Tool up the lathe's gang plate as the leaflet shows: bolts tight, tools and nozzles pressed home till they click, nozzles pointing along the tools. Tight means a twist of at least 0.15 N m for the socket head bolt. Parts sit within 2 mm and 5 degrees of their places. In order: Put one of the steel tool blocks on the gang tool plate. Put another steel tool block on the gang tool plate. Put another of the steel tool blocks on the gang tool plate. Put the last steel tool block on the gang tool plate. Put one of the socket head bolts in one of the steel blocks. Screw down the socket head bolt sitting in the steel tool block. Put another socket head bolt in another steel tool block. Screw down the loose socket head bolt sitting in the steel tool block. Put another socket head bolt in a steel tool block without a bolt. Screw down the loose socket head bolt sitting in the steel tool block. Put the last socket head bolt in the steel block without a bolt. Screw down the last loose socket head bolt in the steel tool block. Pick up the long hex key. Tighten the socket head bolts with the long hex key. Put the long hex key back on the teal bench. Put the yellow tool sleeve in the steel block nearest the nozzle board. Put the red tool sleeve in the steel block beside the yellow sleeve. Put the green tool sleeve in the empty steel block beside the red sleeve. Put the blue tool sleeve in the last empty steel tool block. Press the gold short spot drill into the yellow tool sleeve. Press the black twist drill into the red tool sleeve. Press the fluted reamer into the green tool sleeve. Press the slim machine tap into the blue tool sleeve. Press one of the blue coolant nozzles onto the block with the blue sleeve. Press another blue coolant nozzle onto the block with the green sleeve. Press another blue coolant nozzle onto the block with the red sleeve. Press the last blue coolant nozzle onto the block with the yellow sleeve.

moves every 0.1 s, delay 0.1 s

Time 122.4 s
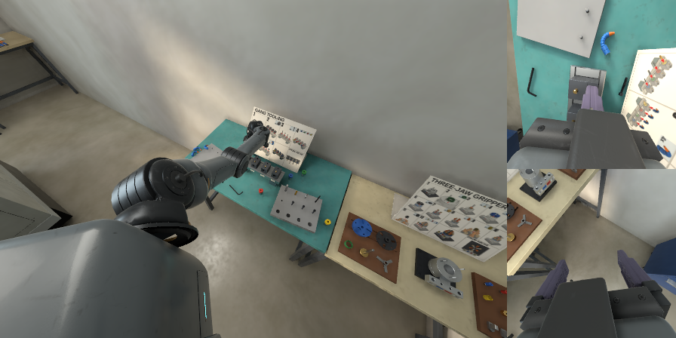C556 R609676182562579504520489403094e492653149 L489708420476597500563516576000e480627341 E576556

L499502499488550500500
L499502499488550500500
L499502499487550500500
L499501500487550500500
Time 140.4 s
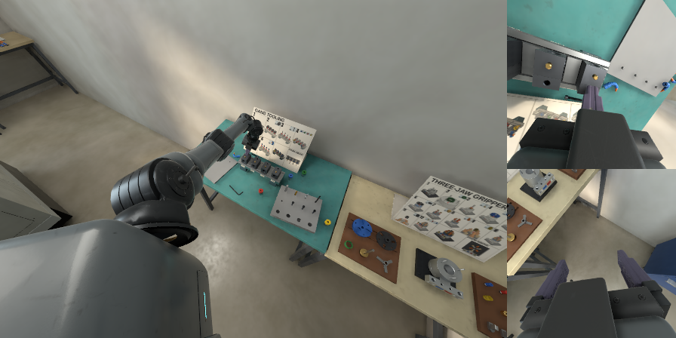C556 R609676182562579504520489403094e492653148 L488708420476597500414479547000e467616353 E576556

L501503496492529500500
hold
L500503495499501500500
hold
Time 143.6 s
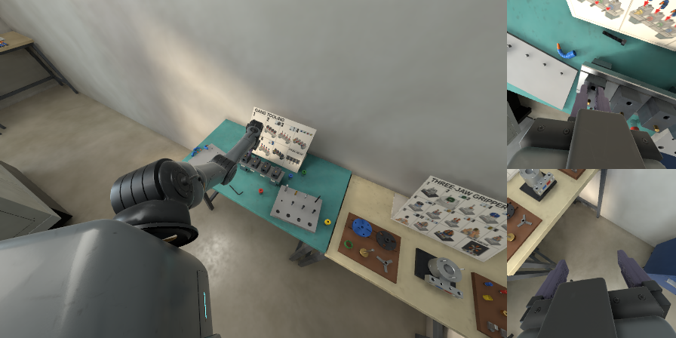C556 R608677182562579504520489403094e492653148 L489707419477597499592522467017e469633338 E576556

L499506501514449501500
L499506501514449501500
L499506501514448501500
L498506500514448501500
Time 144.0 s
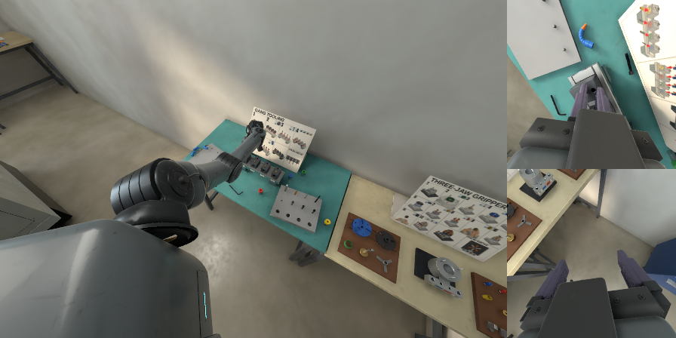C556 R609676182562579504520489403094e492653148 L489707419477597499588521542017e474631339 E576556

L497506499513448502500
L495506499512452502500
L495505499508470501500
L496505498503489501500
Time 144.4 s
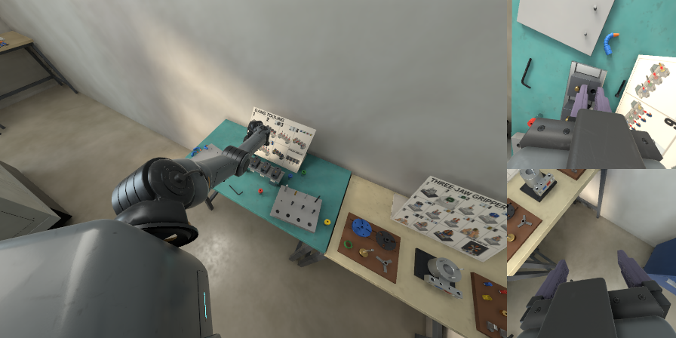C556 R609676182562579504520489403094e492653148 L489708420477597499539510591017e481625342 E576556

hold
hold
L497505499501499501483
hold
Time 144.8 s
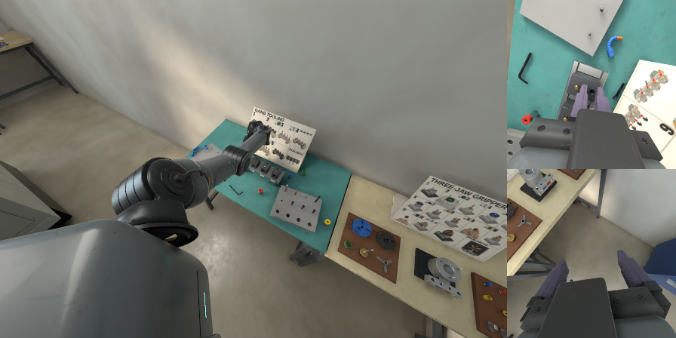C556 R609676182562579504520489403094e492653148 L489708419477597500536509593017e482624342 E576556

hold
L497505499500499501500
hold
hold
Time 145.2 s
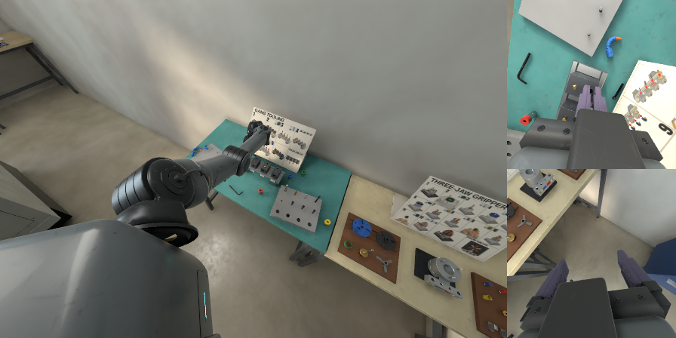C556 R609676182562579504520489403094e492653148 L489708420477597501535508593001e482624342 E576556

L497504496498503501500
L497504496494521501500
L497504496490540500500
L498504496487548500500
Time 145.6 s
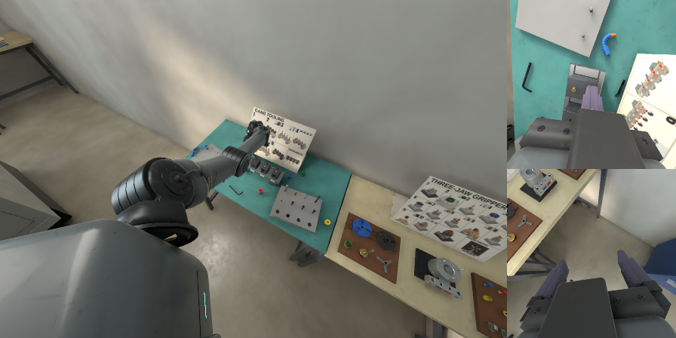C556 R609676182562579504520489403094e492653148 L489708420476597501555513582000e481625342 E576556

L498505496486550501500
L498504496487551501500
L498504496487551501500
L498504497487551501500
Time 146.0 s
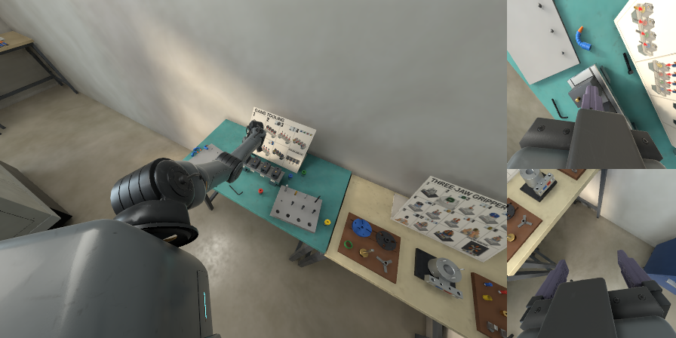C556 R609676182562579504520489403094e492653149 L489708420477597500596523518000e475631339 E576556

L497503497487551501500
L498503497487551500500
L498504496486550501500
L499503496486550501500
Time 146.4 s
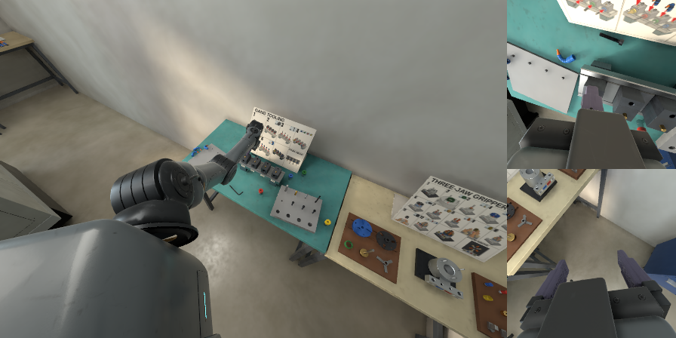C556 R609676182562579504520489403094e492653149 L489708420476597501579520442000e469633338 E576556

L499504495486551500500
L499504494486551500500
L499505494486551501500
L498504495487551501500
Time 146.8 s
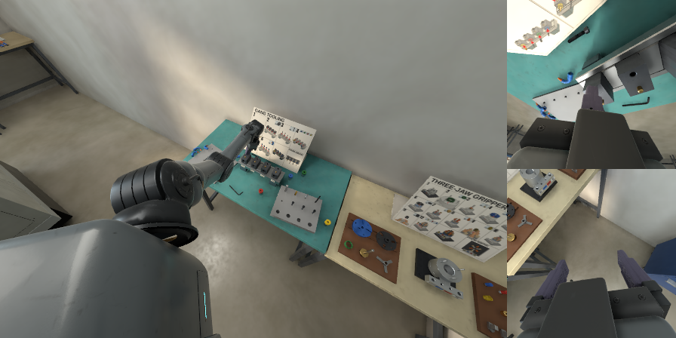C556 R609676182562579504520489403094e492653148 L489708420476597501514504401000e466632340 E576556

L498504495486551500500
L499504495486550500500
L499504496487551501500
L499505495487551501500
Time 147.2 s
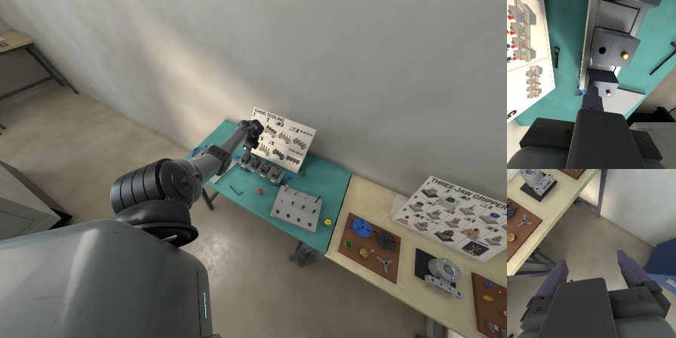C556 R609676182562579504520489403094e492653148 L489708420476597501441486420000e464628345 E576556

L500505495486551500500
L500505495486551500500
L499504494487550501500e504488508
L498504495487551501500e504491506
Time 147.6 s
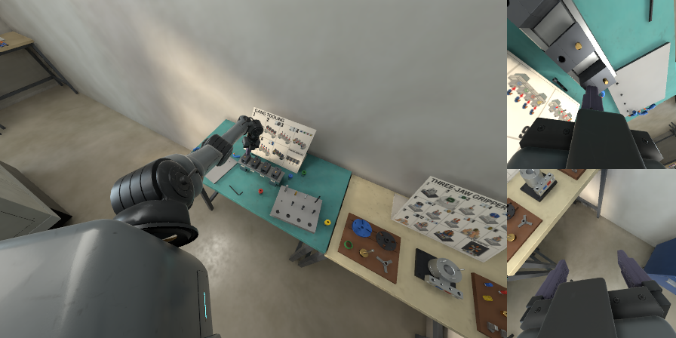C556 R609676182562579504520489403094e492653148 L489708420476597500404477488000e465620351 E576556

L498503497487551500500e505490506
L499503497487551500500
L500504496488547501500
L500504495492529501500
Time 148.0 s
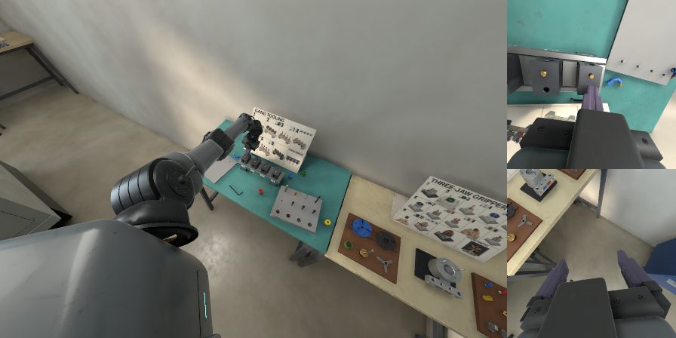C556 R609677182562579504520489403094e492653148 L488708420476597501424481562000e467615354 E576556

L500504495496511500500
hold
hold
L500495494
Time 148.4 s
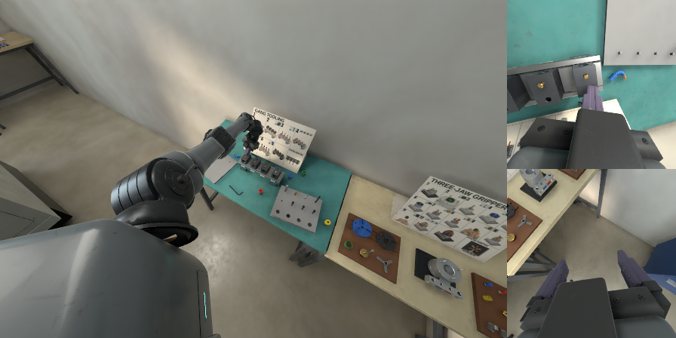C556 R609677182562579504520489403094e492653148 L488708421476597501436484575000e468614354 E576556

L500486495499501499536
L501478499499507492500
L501473503498512485500
L499478504498512485500
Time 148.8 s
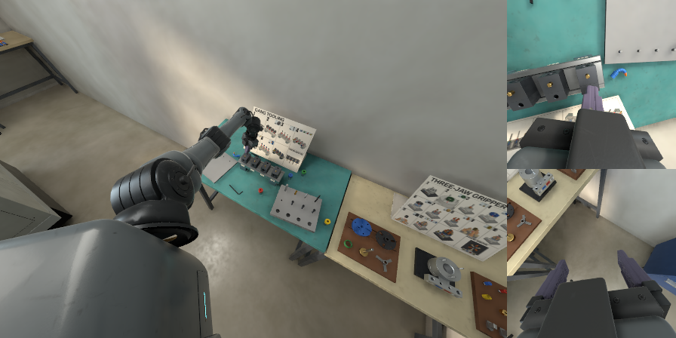C556 R609676182562579504520489403094e492653149 L489702419484599501441490580000e463614355 E576556

L501488502499509489500
L502495500499505493500
L501497501499503496500
hold
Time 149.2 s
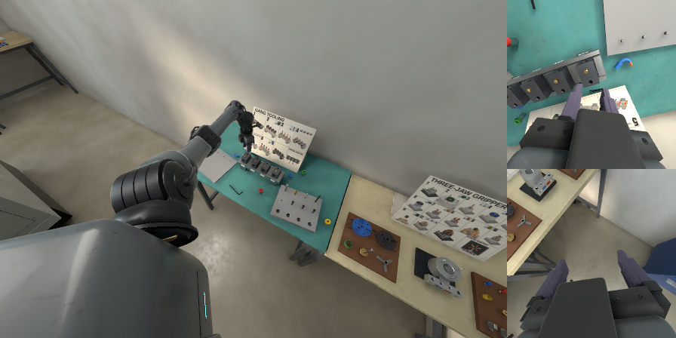C556 R609676182562579504520489403094e492653149 L489697420499600500450500587036e455613356 E576556

hold
L500500500
hold
hold
L501488499500499500507
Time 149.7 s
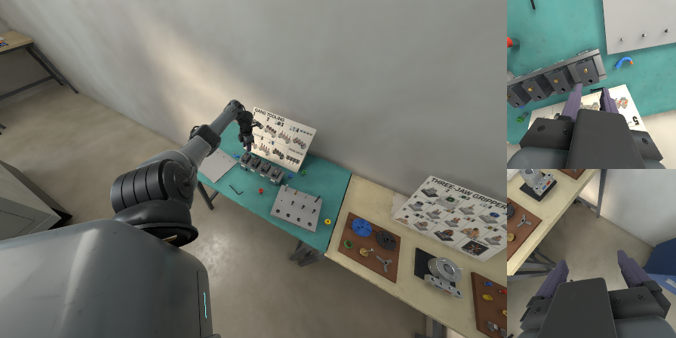C556 R609676182562579504520489403094e492653149 L489697420500600500451500587036e454613356 E576556

L505478497501497500500
L515488490502492500500
L527505480501486501500e504510494
L532514474501483501500e509513492
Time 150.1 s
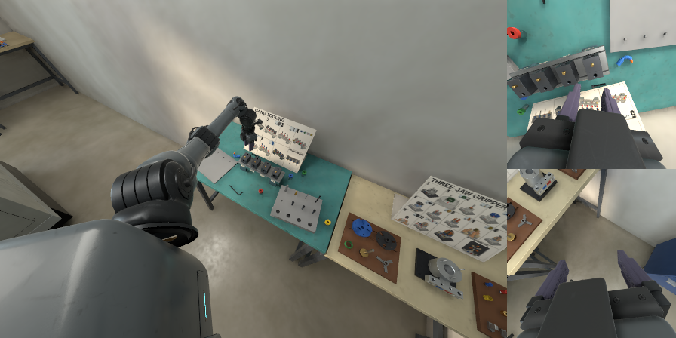C556 R608677182562579504520489403094e492653148 L493692417500600502443498582043e453614356 E576556

L533513476502482500500
L531513476502482500500
L529512476502484500500
L523509480501487500500
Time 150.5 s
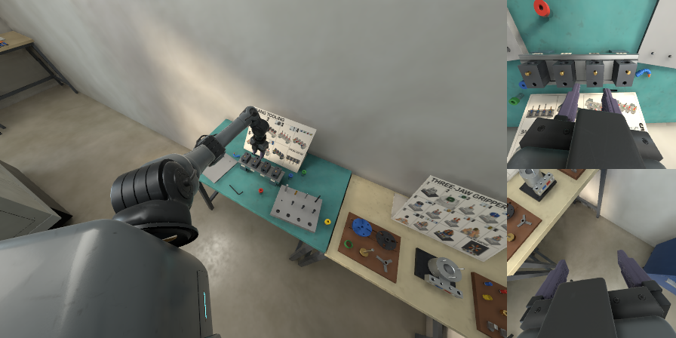C556 R609676182562579504520489403094e492653148 L507697406498600504423496564043e458621351 E576556

L518507484501489500500
L520507482501487499500
L525508475501484499500
L526508472501483499500
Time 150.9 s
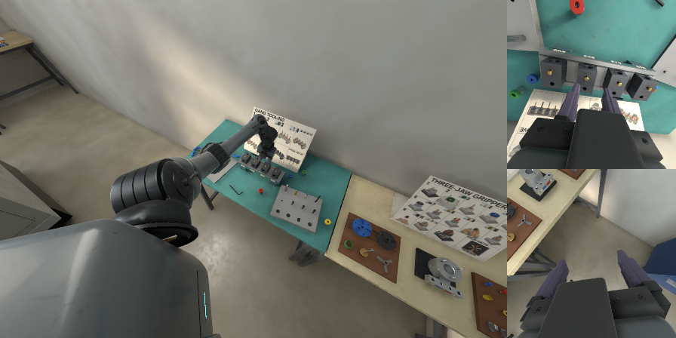C556 R608676182562579504520489403094e492653148 L517701397497600506412495547043e462626346 E576556

L525506474501484499500e514516482
L520504479501487499500
L516503481501489499500
L518503479501487499500
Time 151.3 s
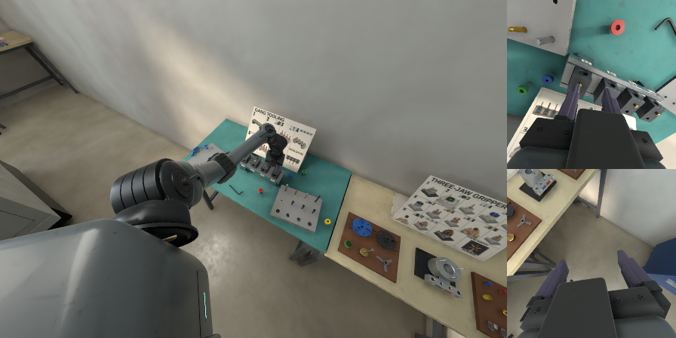C556 R609676182562579504520489403094e492653149 L527703387497600507403496526043e468632339 E576556

L521503473500484499500e517514477
L523501471500483498500e520517469
L521501472500483498500e519517466
L516501477500485499500e516514469
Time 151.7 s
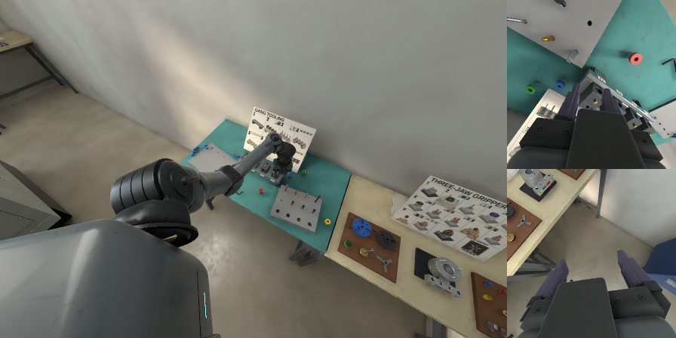C556 R609676182562579504520489403094e492653149 L536704375498600507400498501043e475638329 E576556

L513500479499488499500e512511472
L514499477499487499500e509510470
L517499473499484499500e507511468
L517499470499482499500e505510470
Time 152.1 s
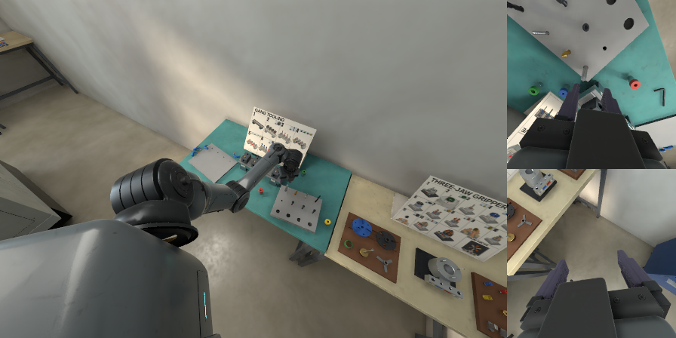C556 R609676182562579504520489403094e492653148 L543704365499600505402500479043e481644316 E576556

L516498470499482499500e504508475
L515498471499482499500
L514500472498483499500
L513507474498485499500
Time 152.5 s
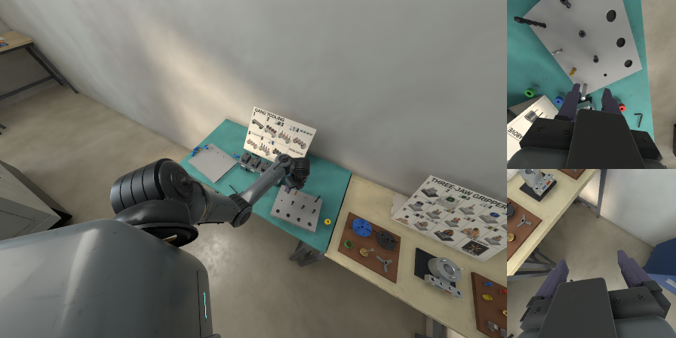C556 R609676182562579504520489403094e492653149 L550703351499600502412500453043e483647304 E576556

L511513478499487499500
L506517488499492500500
L501517497
L500511500
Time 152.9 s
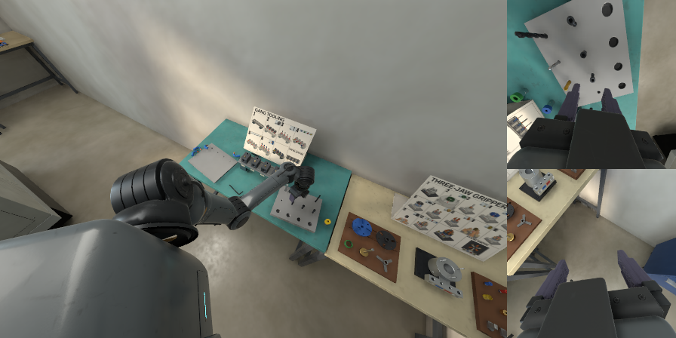C556 R609676182562579504520489403094e492653149 L554709344499600500420499440043e482648302 E576556

L500505500
hold
hold
hold
L500507498500501499486
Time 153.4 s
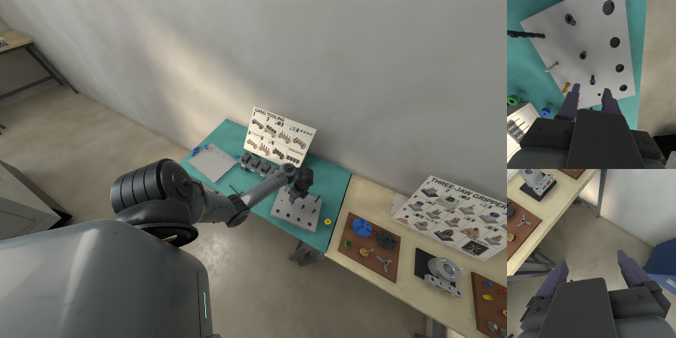C556 R609676182562579504520489403094e492653149 L554711344499600500420500440043e480648304 E576556

L500515497
L499518499
L500517500
L500514500
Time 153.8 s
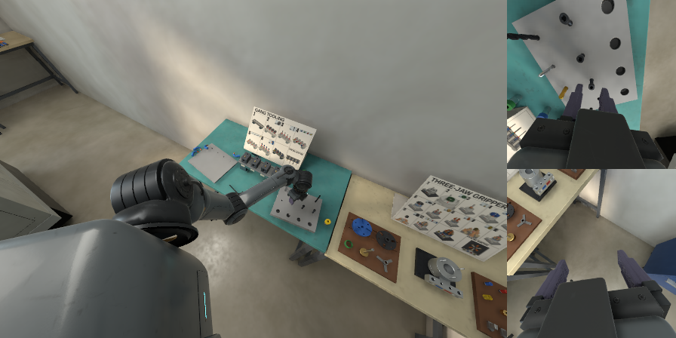C556 R608676182562579504520489403094e492653149 L554716343500600500420500440029e478648306 E576556

L500512500
L500508500
L500503500
hold
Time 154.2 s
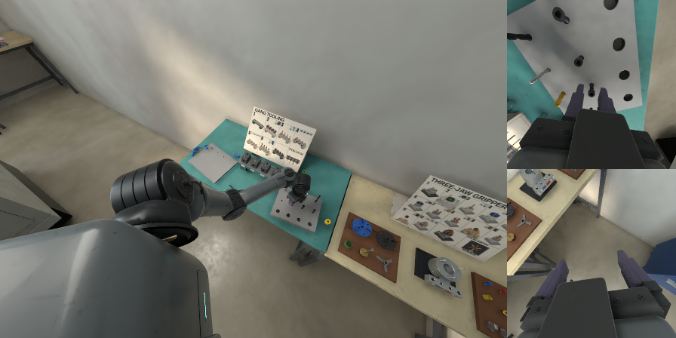C556 R609676182562579504520489403094e492653149 L554722343500600500420500440029e478648309 E576556

hold
L500500500500500500471
hold
hold
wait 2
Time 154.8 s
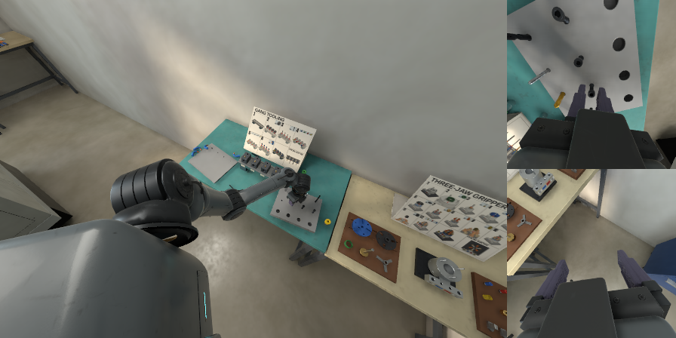C556 R609676182562579504520489403094e492653149 L554722343500600500420500440016e477648309 E576556

hold
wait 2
L500488500
L498475502
L492469512500501500500
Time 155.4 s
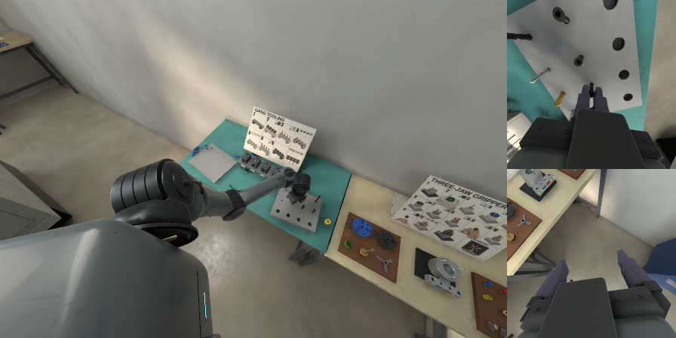C556 R608676182562579504520489403094e492653149 L554720343500600500420500440012e478648308 E576556

L483470523500502500500
L476475532
L473480537500502501500
L473482539500503501500
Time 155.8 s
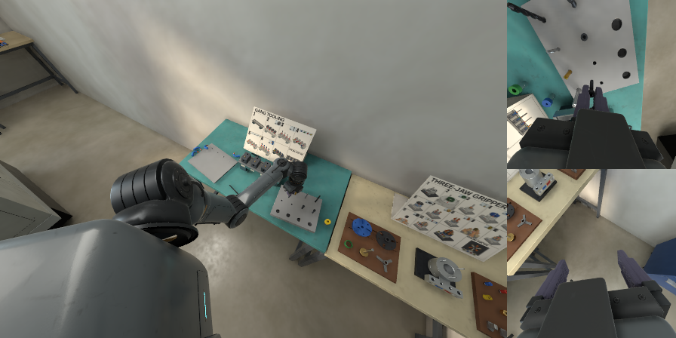C556 R609676182562579504520489403094e492653149 L547707352501600500419501442012e480649303 E576556

L472482539
L472482539500502500500
L472482539500502500500
L472481539500502501500
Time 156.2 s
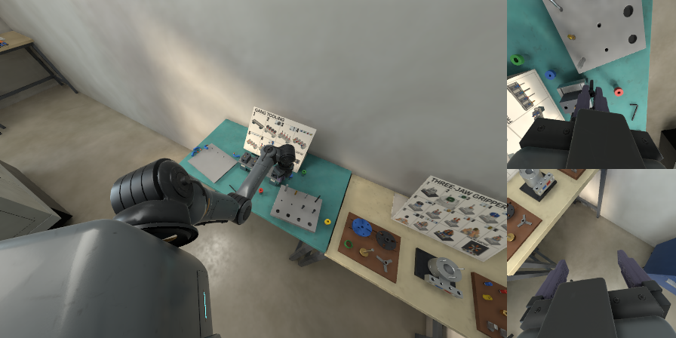C556 R608676182562579504520489403094e492653149 L535699369501600500417501445012e483647306 E576556

L472482539501502501500e501493518
L472482539501502500500e497493520
L472482538500502500500
L472482539500502500500
